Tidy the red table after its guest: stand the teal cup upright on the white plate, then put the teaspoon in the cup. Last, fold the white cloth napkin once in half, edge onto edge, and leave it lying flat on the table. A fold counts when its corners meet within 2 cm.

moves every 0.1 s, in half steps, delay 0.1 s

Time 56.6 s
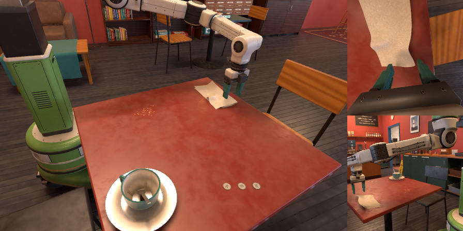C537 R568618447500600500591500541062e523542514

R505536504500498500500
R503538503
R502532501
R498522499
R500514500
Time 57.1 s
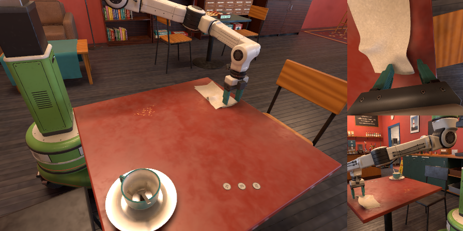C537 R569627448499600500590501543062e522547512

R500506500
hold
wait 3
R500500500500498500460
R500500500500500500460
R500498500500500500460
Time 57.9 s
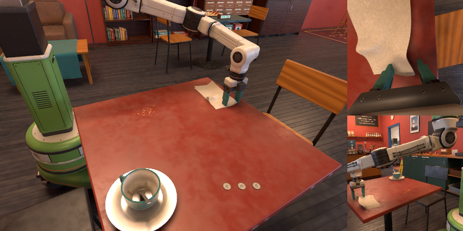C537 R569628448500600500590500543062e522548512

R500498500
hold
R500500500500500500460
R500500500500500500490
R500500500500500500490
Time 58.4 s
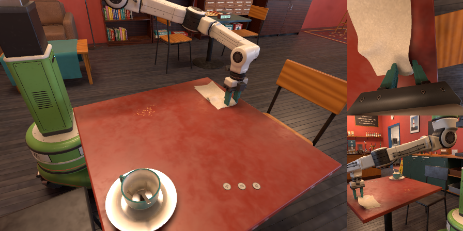C537 R569628448500600500590500543035e522548512

R498500499500500500490
R498500499500500500490
R500498500501500498490
R500498500501500498490
R500498500500500500492
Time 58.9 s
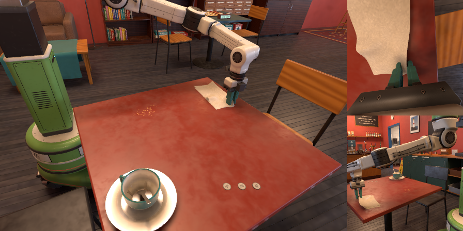C537 R569628448500600500590500543013e522548512

R500500500500500500493
R500500500500500500492
R500500500500500500492
R500500500500500500494
hold
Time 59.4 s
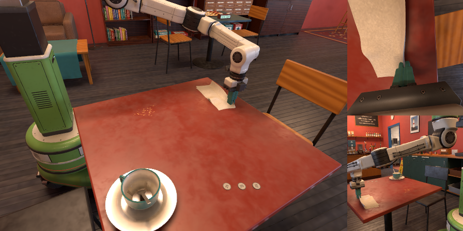C537 R570628448500600500590500543006e522548512

hold
hold
hold
R500498500500500500495
hold
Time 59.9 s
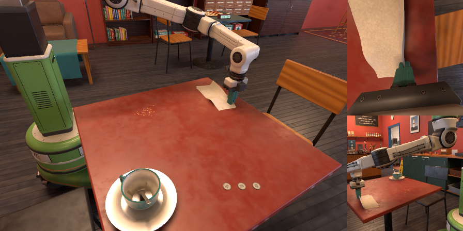C537 R569628448500600500590500543002e522548512

hold
hold
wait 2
R500496500
hold
R500494500
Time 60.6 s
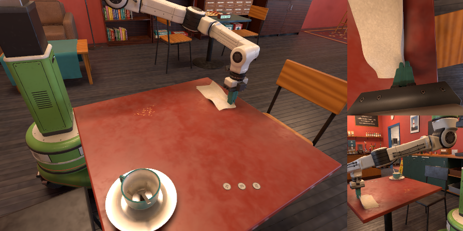C537 R570628448500600500590500543002e522548512

hold
hold
hold
R480474491501498498500e504478511
R460448482502494494500e507462518
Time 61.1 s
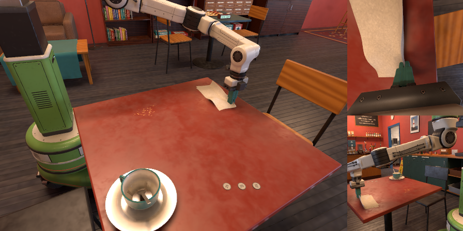C537 R570627448500600500590500543002e522548512

R447430477503492493500e509452519
R444428473502490494500e508454512
R451432477504492495500
R465442485504492495500
R483468493
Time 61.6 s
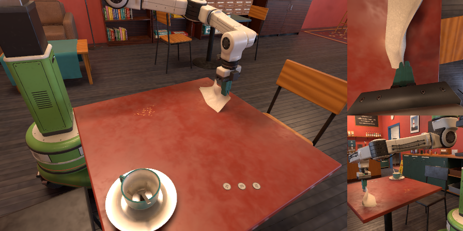C537 R558611442506600503587493549002e524536515

R494488498
hold
hold
hold
hold
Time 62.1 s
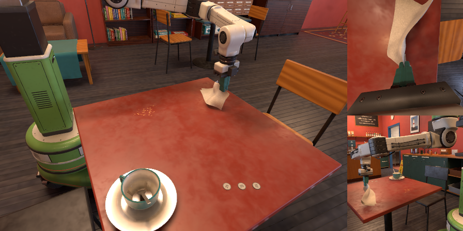C537 R555607441507600504586492551002e524534515

hold
hold
hold
hold
hold
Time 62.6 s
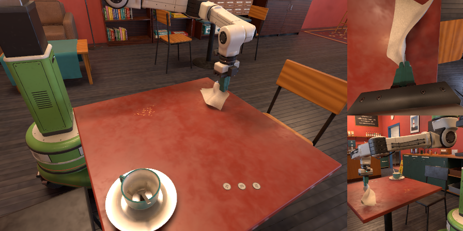C537 R555607441507600504586492551002e524534515

hold
R497488497500518500500
R494478493499536502500
R490478487499550502500e501484503
R487486484499558502500
R486494483499560502500
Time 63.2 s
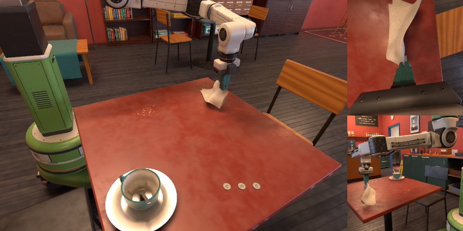C537 R554604440506600502595493531002e524532516

R487500485500556504500
R491500490501536503500
hold
hold
R500500500
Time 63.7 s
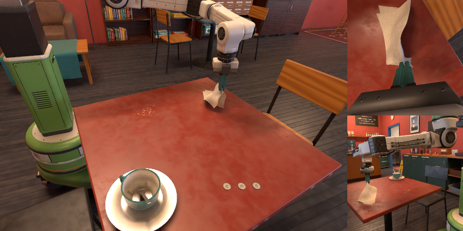C537 R552604437505600500600495494002e524533514

hold
hold
hold
hold
hold
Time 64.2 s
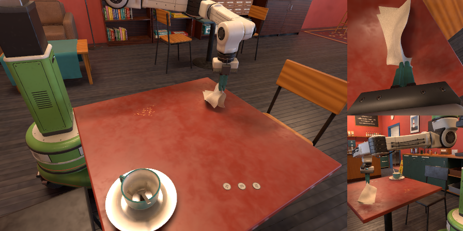C537 R552604437505600500600495494002e524533514

hold
hold
hold
hold
hold
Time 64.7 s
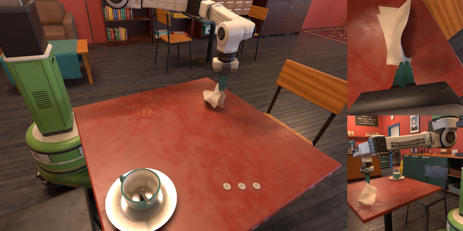C537 R552604437505600500600495494002e524533514

hold
hold
hold
hold
hold
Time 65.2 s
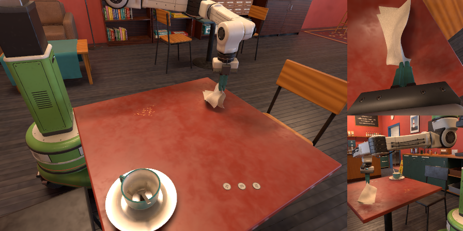C537 R552604437505600500600495494002e524533514

hold
hold
hold
hold
hold
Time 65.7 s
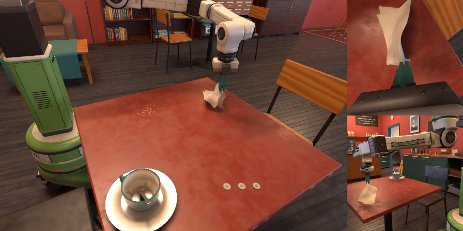C537 R552604437505600500600495494002e524533514

hold
R489500491492510503500
R478500480483518504500
R472500475478524506500e496518524
R469500471475526507500
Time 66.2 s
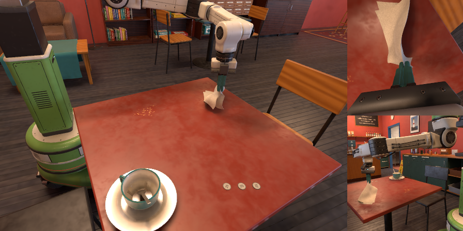C537 R549604434503600492599496486002e524535516

R466500468474528510500
R465502465475530513500
R468502469477528512500
R473500473480524511500
R483500484486514507500
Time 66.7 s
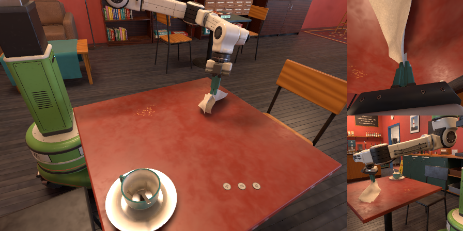C537 R541604426489595472593499462002e522543521

hold
hold
hold
hold
hold
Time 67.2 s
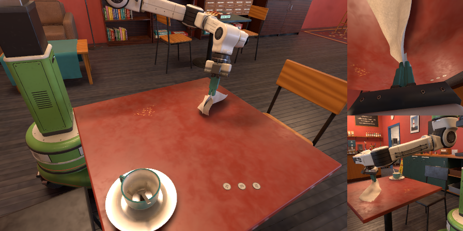C537 R539604424486594468591500459002e521546521

hold
hold
hold
R518512508511494505500
R539522517518486508500
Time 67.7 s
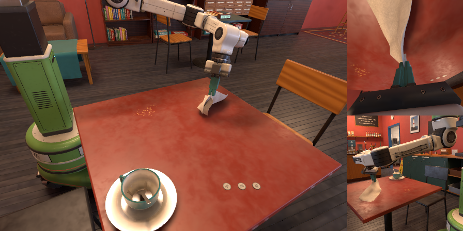C537 R540604424486594469591500459002e521546521

R544524519517478507500e506488476
R542520518510472502500
R540516518506470501500
R537516516504470500500
R524510510503480499500
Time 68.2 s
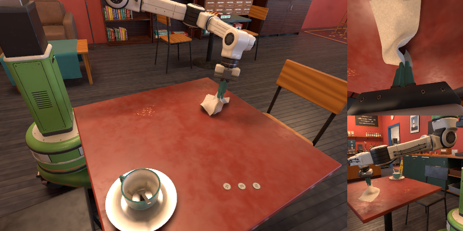C537 R551610429487596477598508481002e522545517

hold
hold
hold
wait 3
R474496489499512497500
R450492478497524497500
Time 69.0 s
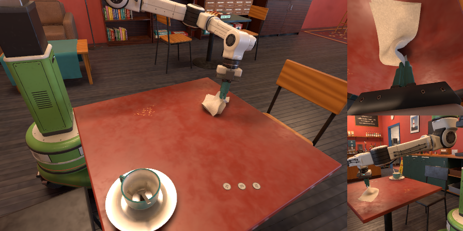C537 R552611430489597477599508486002e522545517

R439490474496528494500e501496498
R441490476496530494500e502494496
R442492477495534496500e501498492
R447496477496538498500e501500487
R452500479496542500500
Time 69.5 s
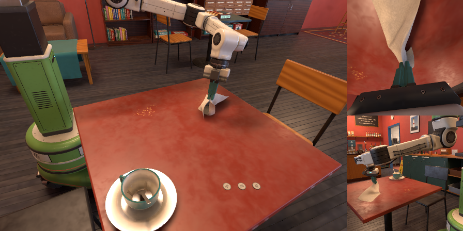C537 R538609424487596476591502459002e522545517

R457502479496546500500
R459504480496546500500
R462504481496544500500
R476502490497528501500
hold
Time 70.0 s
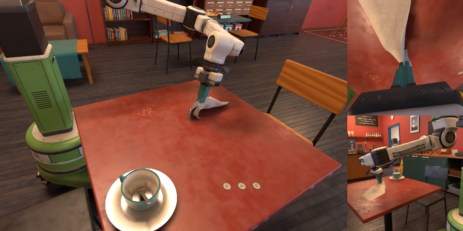C537 R527610419479596480569500427002e522547511

R498498499
R498498499500500500500
hold
hold
hold
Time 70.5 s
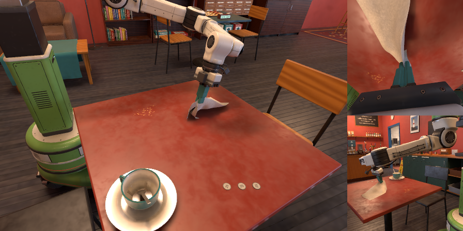C537 R526610418478595480567500426002e522547511

hold
hold
hold
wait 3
R499500502516500513500
R498502504530500526500
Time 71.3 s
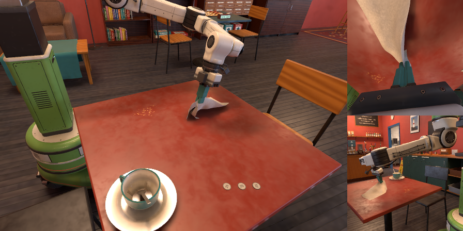C537 R526610419477595481568501426002e522547511

R499502502537500531500e497486411
R498500504536500533500
R499498502538500534500
R497500501535500530500
R496500500522502519500
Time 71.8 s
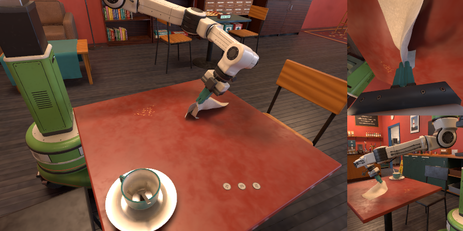C537 R526610419450586510561544434002e520546489

hold
R499500502502500501500
hold
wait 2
R504480502491492492500
R507462505483484484500
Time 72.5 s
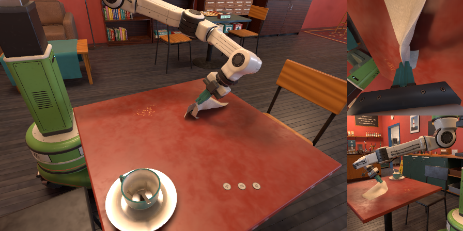C537 R526610419445582516558551437002e518547480

R507452509480478480500
R503454508481478479500e521474592
R506452507481478479500e515472585
R506454507483480479500e509476574
R503472503489488486500e504486545
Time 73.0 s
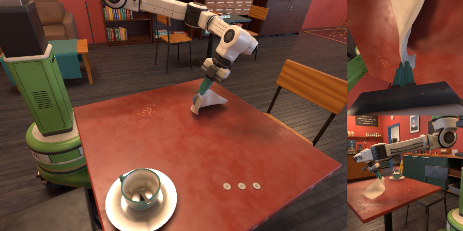C537 R527599421460591494576529442002e523541502

hold
R500500500
hold
hold
hold
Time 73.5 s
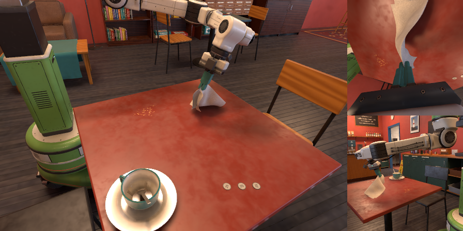C537 R527596421466593488580522445002e524539508

hold
hold
hold
hold
hold
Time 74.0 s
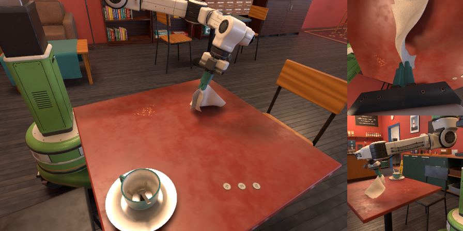C537 R527596421466593488580522445002e524539508

hold
hold
hold
hold
hold
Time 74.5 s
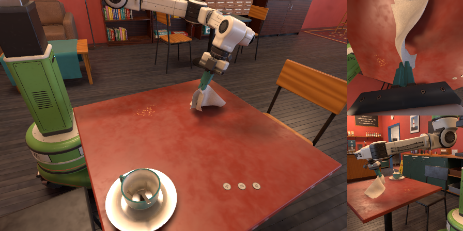C537 R527596421466593488580522445002e524539508

hold
hold
hold
hold
hold
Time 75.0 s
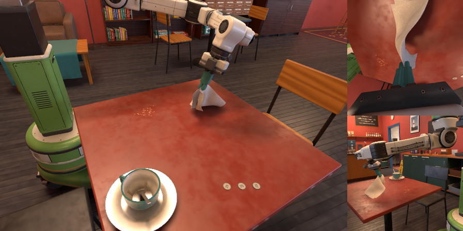C537 R527596421466593488580522444002e524539508

hold
hold
R493508491493518501500
R486518481486536503500
R483524475483544504500
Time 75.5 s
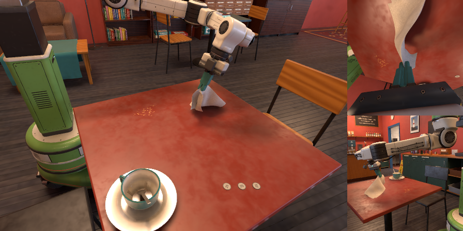C537 R527597420464593488575521437002e524540507

R483522475485546504500
R482522477485546504500
R483524475486544507500e492514457
R491526466492530508500
R499526456500514509500
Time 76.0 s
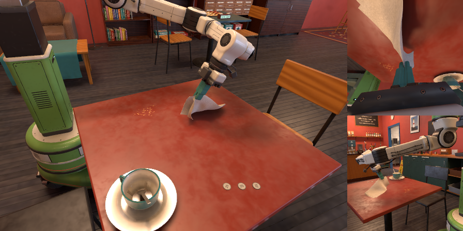C537 R522603414455589491544514411002e522546498

R510522463505492504500
R517516475506472496500
R523510486508460491500
R524510491509454489500
R525508493509454489500e506490520
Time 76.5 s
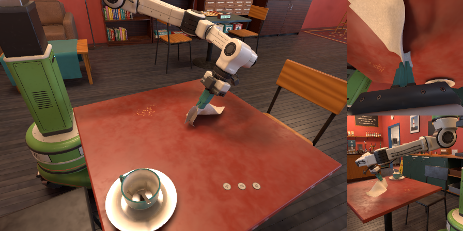C537 R526608406458590489559518421002e520548489

R525508493508454491500
R525508493510454491500
R526510491511454494500
R532512486512458497500
R538516482512462503500
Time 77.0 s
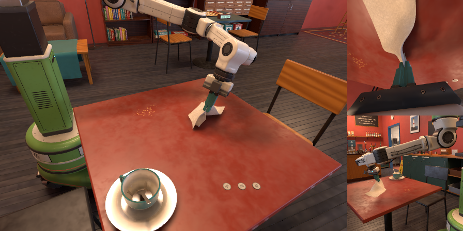C537 R533611404471594482587518453002e521546492

R543518477510464507500
R540518478508466506500
R524510484506478502500
hold
R502500501
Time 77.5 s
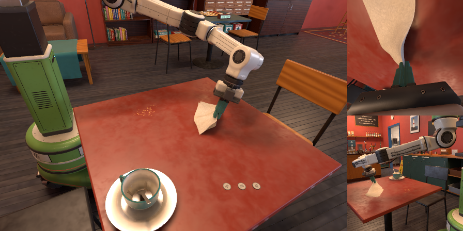C537 R542614400471594482595525479002e518547481

hold
hold
hold
R512514488502500496500
R525530478506498492500
R526540470510496487500
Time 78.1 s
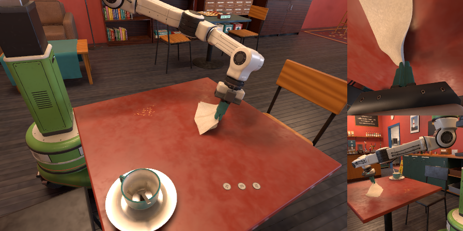C537 R543616398473595483595523479002e517547480

R524538471514494482500
R516538472521494476500
R512532477522494475500
R506518487514496482500
R504506495506498492500
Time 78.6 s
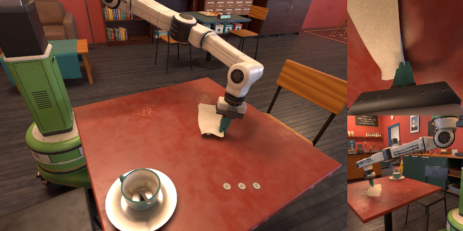C537 R548626392490599497599509486002e507548460

hold
R498500499
hold
hold
hold
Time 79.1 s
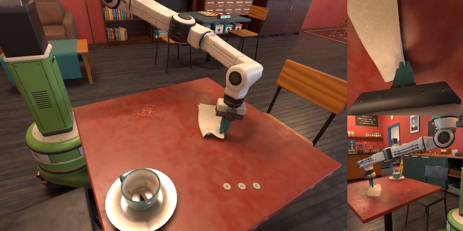C537 R548626392492600498599508487002e506548458

R514496502482492505500
R529494504464484508500
R545496507456476507500e547520601
R543496501459476504500
R528498501473484501500
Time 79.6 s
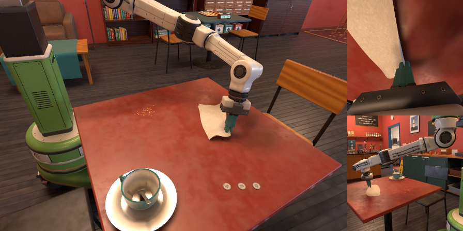C537 R555626392490596474599510497002e513550471

hold
R501498498
hold
hold
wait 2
R509502524504500500500
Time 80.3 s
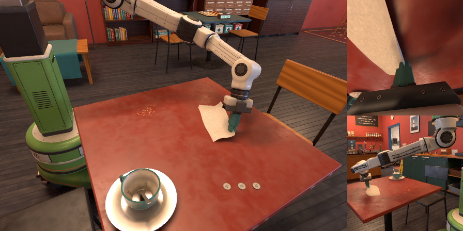C537 R557625392491593466600510500002e515552478

R517504547506500501500
R516504557506500501500
R507502549506500501500
R502500529
hold
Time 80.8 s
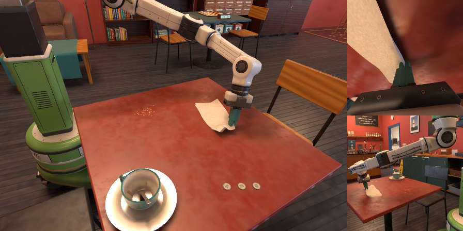C537 R560626403491595470599510501002e517552485

hold
hold
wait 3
R506498502499484508500
R509498504498468519500
R512500503497464527500
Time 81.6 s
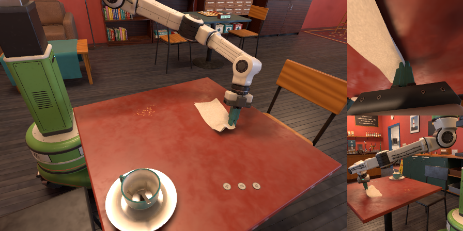C537 R560626404490595470599512505002e517552486

R511500500497468531500
R514498502501470529500
R514496502503472523500
R510496502503482512500
hold
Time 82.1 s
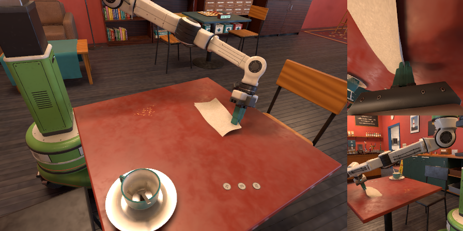C537 R564626404477590464588535532002e513553473

R502500501500498500500
R500500500
hold
hold
hold
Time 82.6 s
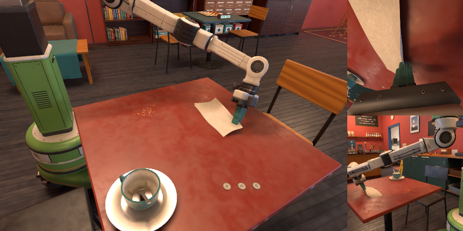C537 R564626405476590464586537535002e512553471

hold
R500500500500500500518
hold
hold
hold
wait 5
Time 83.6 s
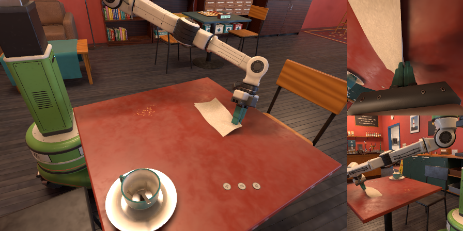C537 R564626405476590464586537535010e512553471

hold
hold
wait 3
R507494503515502487500
R518492508526504474500
R526494511533504469500
